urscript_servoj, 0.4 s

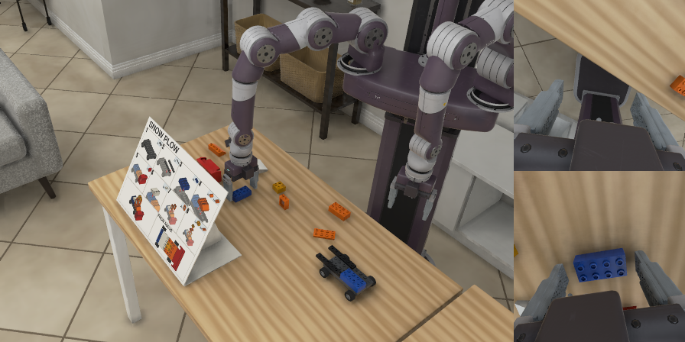R joints 40 80 7 89 1 5 -107, 348 -427 27, 0 0 -100, 92 -40 0, 88. L joints -27 30 57 100 0 -7 26, 279 79 130, 0 0 -100, 0 -100 0, 88. Torso joints 832. Base. Camera 1451 225 1159, -68 -37 -63, -49 87 1
servoj([0.6918, 1.3912, 0.1182, 1.5535, 0.0121, 0.0802, -1.8683]) # right
rq_move(17) # right
servoj([-0.4636, 0.5271, 0.9882, 1.7453, 0.0073, -0.1218, 0.4546]) # left
rq_move(15) # left
set_torso([0.832])
set_base([0.000, 0.000, 0.0000])

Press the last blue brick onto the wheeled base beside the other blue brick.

servoj([0.6923, 1.3958, 0.1169, 1.5470, 0.0137, 0.0834, -1.8700]) # right
rq_move(118) # right
